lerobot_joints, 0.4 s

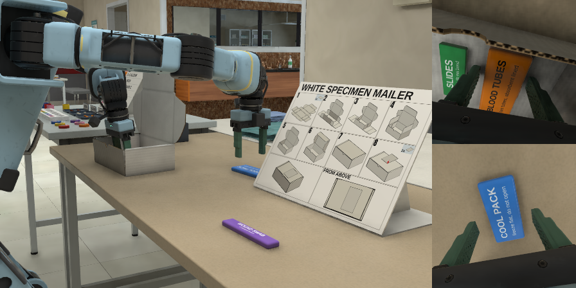R joints 109 28 -97 60 90 -80 -59, 636 -245 63, 0 0 -100, 100 2 0, 75. L joints 111 22 -111 120 -112 74 -77, 378 61 22, 13 0 -99, 0 100 0, 66. Torso joints 424. Base. Camera -215 -1356 331, 54 82 -17, 83 -55 0
{"right_j1.pos": 109.3, "right_j2.pos": 28.1, "right_j3.pos": -96.6, "right_j4.pos": 60.4, "right_j5.pos": 90.2, "right_j6.pos": -79.7, "right_j7.pos": -58.8, "right_grip.pos": 68, "left_j1.pos": 111.1, "left_j2.pos": 22.3, "left_j3.pos": -110.9, "left_j4.pos": 119.8, "left_j5.pos": -111.8, "left_j6.pos": 74.1, "left_j7.pos": -77.4, "left_grip.pos": 60, "t1.pos": 424.4, "forward.pos": 0.0, "left.pos": 0.0, "turn_left.pos": 0.0}

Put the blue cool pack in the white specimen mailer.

{"right_j1.pos": 108.8, "right_j2.pos": 28.1, "right_j3.pos": -97.4, "right_j4.pos": 60.3, "right_j5.pos": 90.4, "right_j6.pos": -78.6, "right_j7.pos": -58.8, "right_grip.pos": 68, "left_j1.pos": 113.7, "left_j2.pos": 23.1, "left_j3.pos": -108.7, "left_j4.pos": 121.7, "left_j5.pos": -108.4, "left_j6.pos": 75.9, "left_j7.pos": -77.3, "left_grip.pos": 60, "t1.pos": 424.8, "forward.pos": 0.1, "left.pos": 0.0, "turn_left.pos": 0.0}
